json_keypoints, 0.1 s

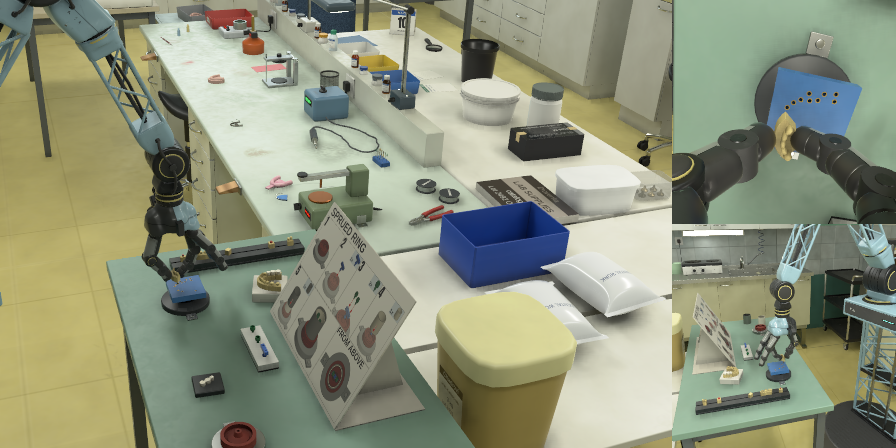R 570 -54 945, 0 1 -100, 99 -13 0, 10, tips 0 -19 176, 30 106 171, 0 15 178, -30 106 171. Camera -193 -1585 1974, 55 69 -47, 79 -61 3
{"arm": {"points": [569.8, -54.6, 1065.3, 554.9, -51.8, 945.3, 585.0, -55.9, 945.4], "thumb": [0.0, -18.6, 175.8], "index": [30.3, 105.7, 171.0], "middle": [0.0, 15.1, 178.5], "ring": [-30.3, 105.9, 170.9]}}

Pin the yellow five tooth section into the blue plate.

{"arm": {"points": [570.0, -54.5, 1063.2, 560.1, -52.5, 943.2, 579.9, -55.1, 943.2], "thumb": [0.0, -14.3, 175.0], "index": [30.3, 105.4, 171.2], "middle": [0.0, 8.3, 176.2], "ring": [-30.3, 105.8, 171.0]}}
